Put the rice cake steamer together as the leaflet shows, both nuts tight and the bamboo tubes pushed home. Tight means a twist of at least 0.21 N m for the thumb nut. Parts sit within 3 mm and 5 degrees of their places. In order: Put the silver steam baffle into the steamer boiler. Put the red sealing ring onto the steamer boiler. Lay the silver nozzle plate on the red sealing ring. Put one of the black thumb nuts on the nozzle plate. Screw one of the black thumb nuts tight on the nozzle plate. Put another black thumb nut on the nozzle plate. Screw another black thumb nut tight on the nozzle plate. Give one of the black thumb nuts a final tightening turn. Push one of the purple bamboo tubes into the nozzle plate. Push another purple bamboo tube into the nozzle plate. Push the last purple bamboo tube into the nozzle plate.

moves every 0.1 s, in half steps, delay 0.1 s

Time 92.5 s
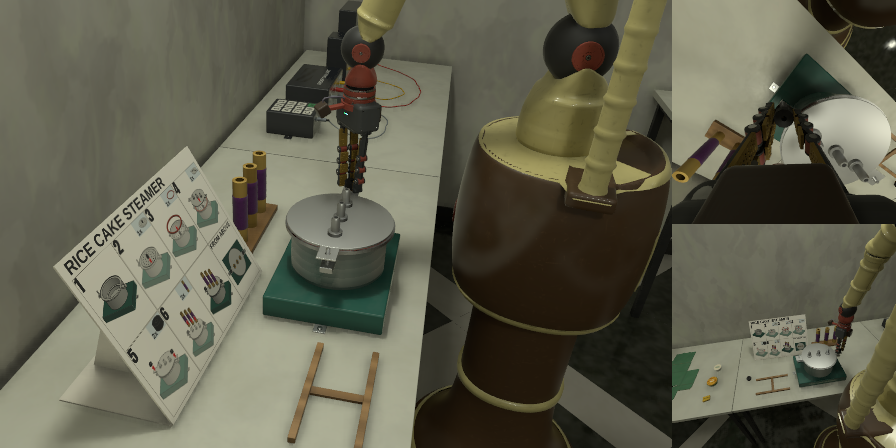C531 R518649540501600500551500414029e562486535

hold
hold
hold
hold
R504496503
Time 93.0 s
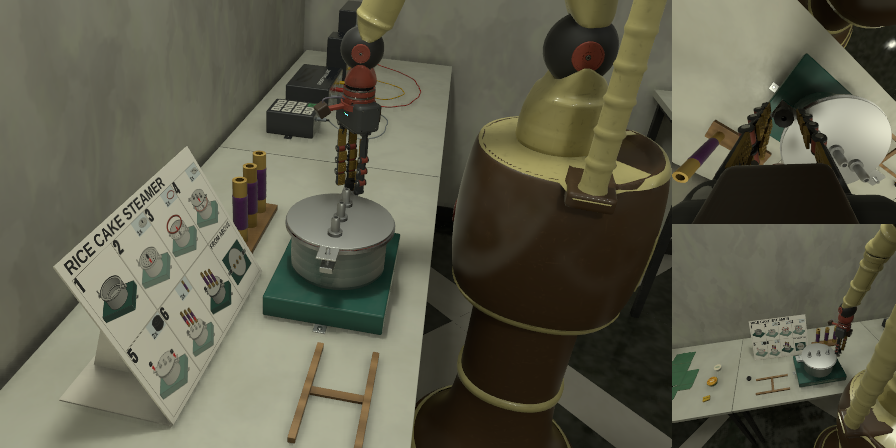C531 R518649540501600500551500414045e562486535

hold
hold
hold
hold
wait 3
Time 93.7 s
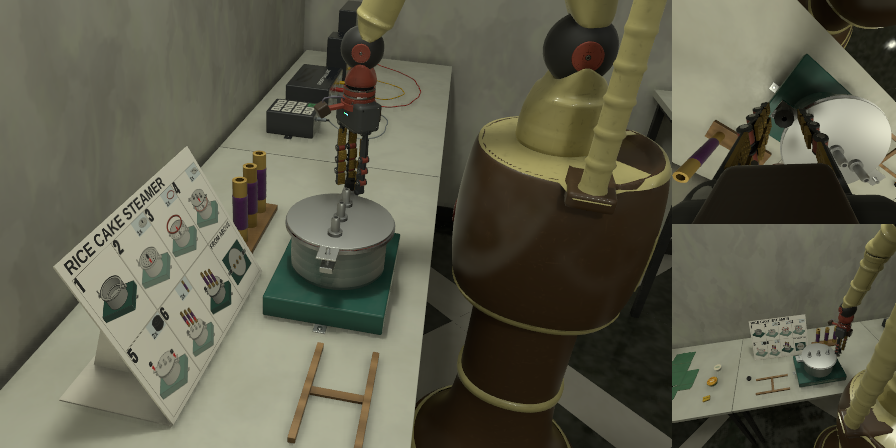C531 R518649540501600500551500414044e562486535

hold
R503496501500492500500
R503496501500470500500
R503496501500448500500
R503498501500436500500
R501498502500434500500
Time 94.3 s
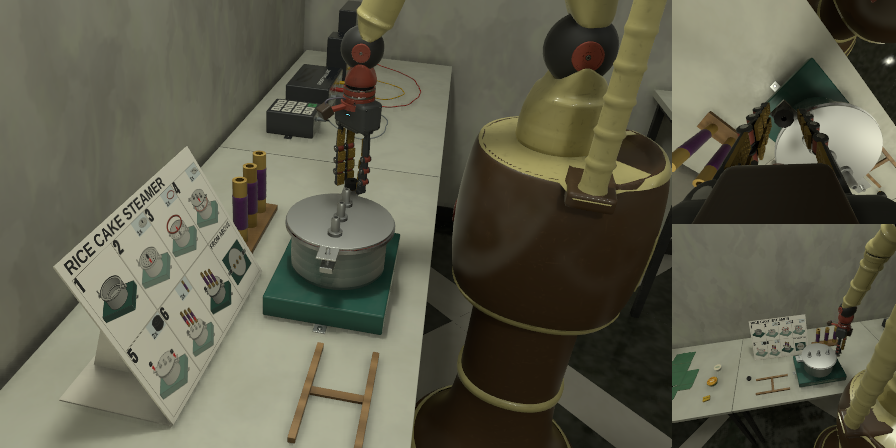C531 R518649540501600500570500429044e562486535

R501498502500434500500
R501496502500434500500
R503496501500434500500
R503496501500434500500
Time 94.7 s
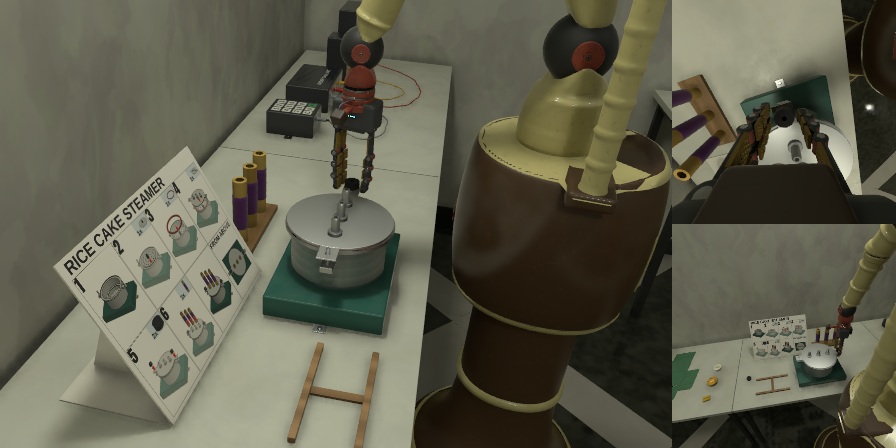C531 R517649541501600501593499463044e562486535

R503498501500434500500
R503498501500434500500
R503498501500436500500
R503496501500436500500
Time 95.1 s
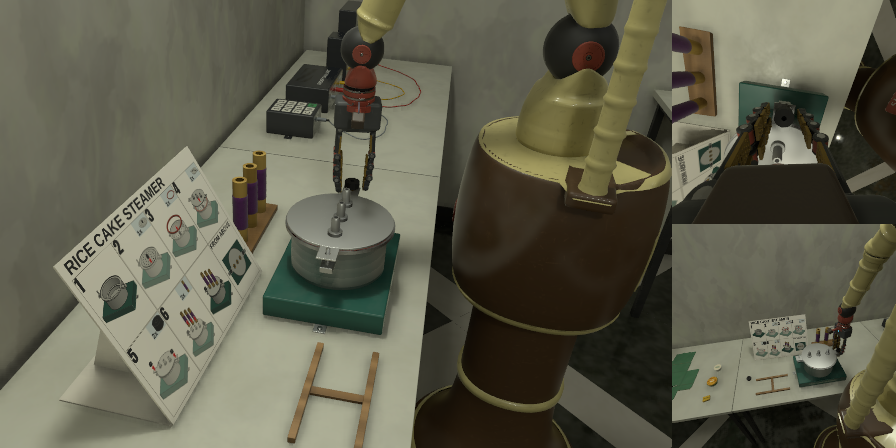C531 R517649541501600501600499509044e562486534

R503496501500434500500
R504496503500434500500
R504496503500434500500
R501498502500436500500
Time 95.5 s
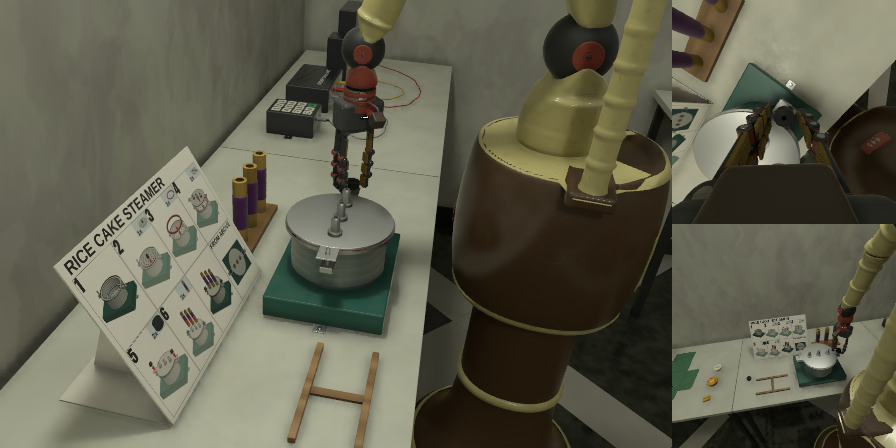C531 R516649541500600501585499553044e562485534

R501498502500436500500
R501498502500434500500
R503496501500434500500
R503496501500434500500
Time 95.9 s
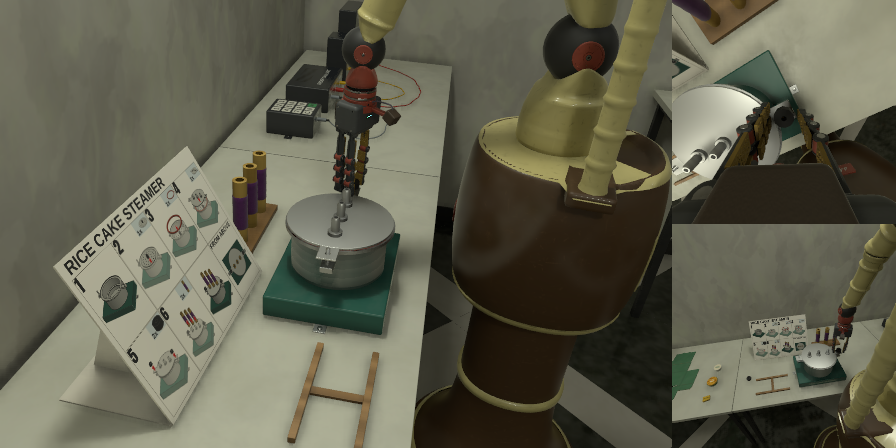C531 R516649541500600501553499585044e562485534

R503496501500434500500
R503498501500434500500
R503498501500436500500
R503498501500436500500
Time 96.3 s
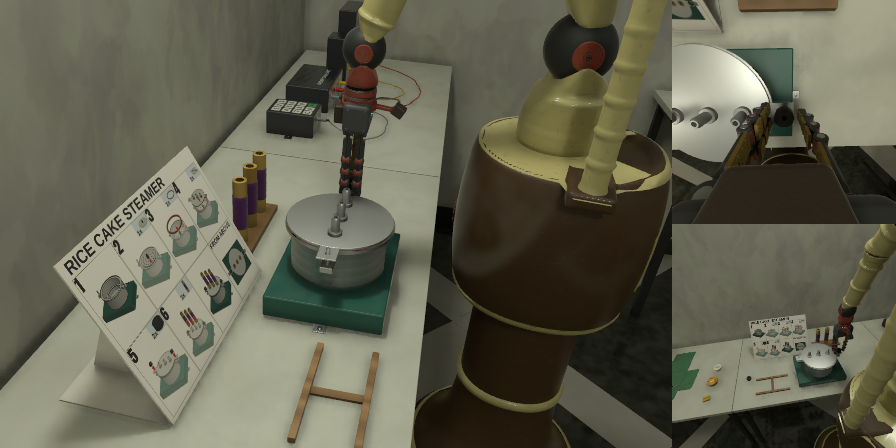C531 R515649540499600501509499600044e562485534

R504496503500434500500
R504496503500434500500
R501496502500442500500
R501498502500466500500
